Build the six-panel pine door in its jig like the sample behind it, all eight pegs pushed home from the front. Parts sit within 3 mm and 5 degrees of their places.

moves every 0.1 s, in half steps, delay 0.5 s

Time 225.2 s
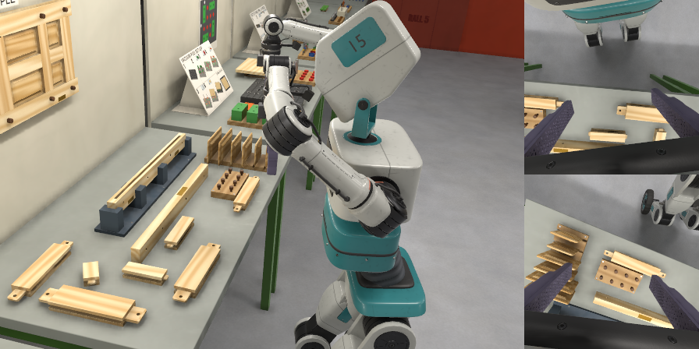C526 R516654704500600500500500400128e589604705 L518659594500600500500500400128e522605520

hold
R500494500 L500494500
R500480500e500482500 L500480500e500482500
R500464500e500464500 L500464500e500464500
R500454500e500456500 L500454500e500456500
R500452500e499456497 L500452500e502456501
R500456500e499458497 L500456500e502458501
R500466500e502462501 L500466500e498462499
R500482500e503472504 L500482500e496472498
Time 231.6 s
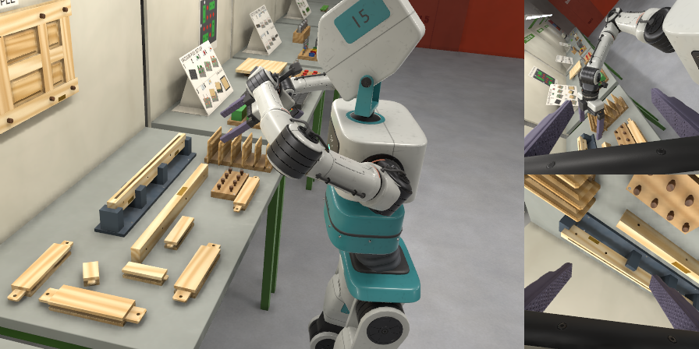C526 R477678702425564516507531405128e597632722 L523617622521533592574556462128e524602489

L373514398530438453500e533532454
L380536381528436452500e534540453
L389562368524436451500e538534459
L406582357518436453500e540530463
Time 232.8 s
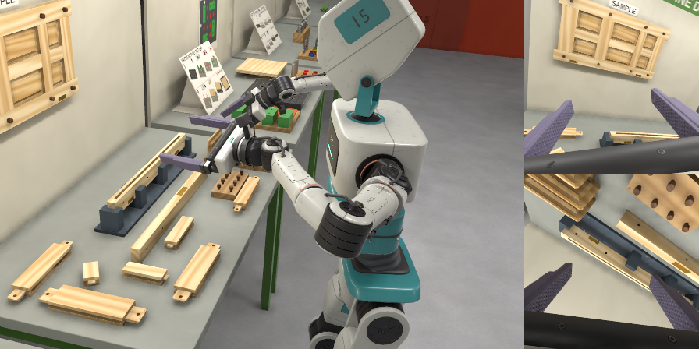C526 R477678702425564516507531405128e597632722 L457631553410513541532457584128e547625458

L586586360509454453500
L591576390512462456500
L589564414512468461500
L581550434509474466500
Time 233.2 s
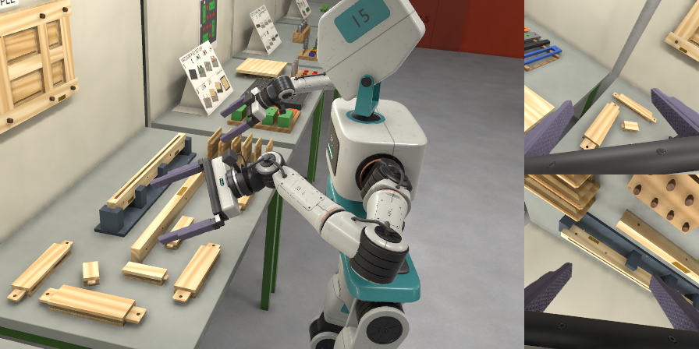C526 R477678702425564516507531405128e597632722 L456654502412546492467451581128e562632451

L569538455508482472500
L555528468507486479500
L541518479506490485500
L523510487503494490500
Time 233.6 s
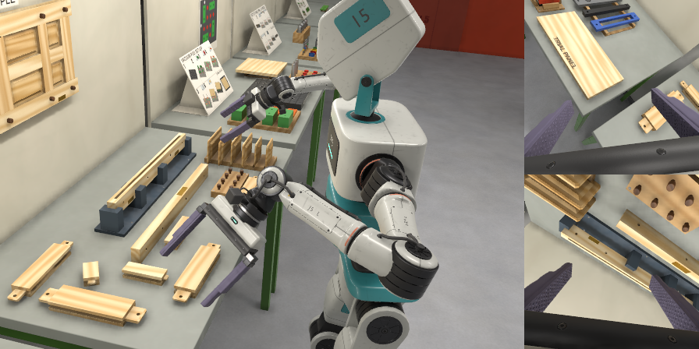C526 R477678702425564516507531405128e597632722 L476672473439574474429463560128e575638448

L509504496
hold
hold
R511500463501492494500
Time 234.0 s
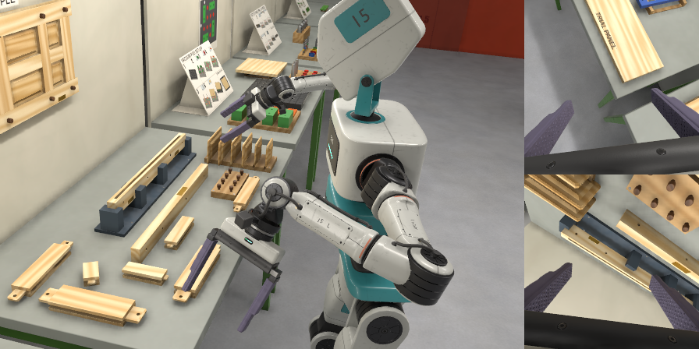C526 R478678702425564516507531405128e597632722 L490680464457586472416474548128e582640448

R518500424500484487500
R515504404501480485500
R507510395501476485500
R502516390501476485500
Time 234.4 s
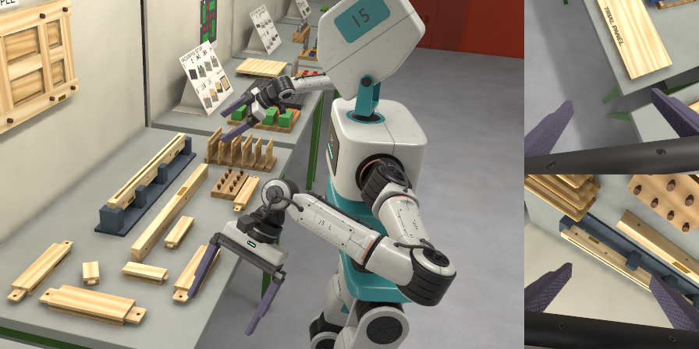C526 R477678702425564516507531405128e597632722 L492681463461588472414476546128e583641448

R499520391501478485500
R497522392500478487500
R494522392500476487500
R494522392499476486500e393528475
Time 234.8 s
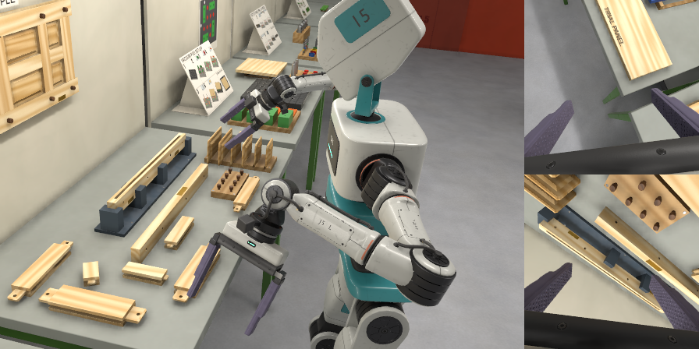C526 R481679683431572506524530408128e588635723 L492681463461587472414476546128e583641448

R494524392498476487500e400522467
R491526393498476490500e405524461
R490528395498476490460
R489528397498476490460
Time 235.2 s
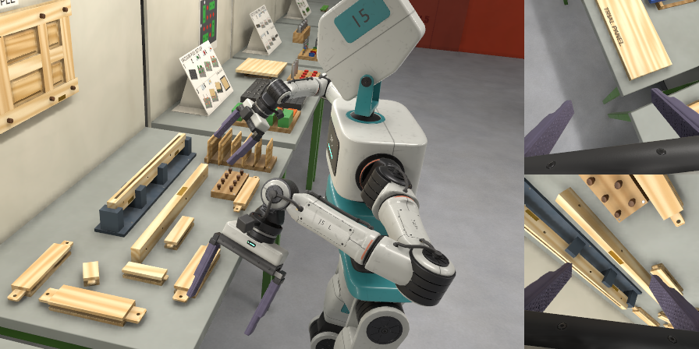C526 R480683661437578497540528413128e571641723 L492681463461587472414476546128e583641448

R490530395497476489460
R490530395496476491500
R489530397496476491472
R489530397496476491500
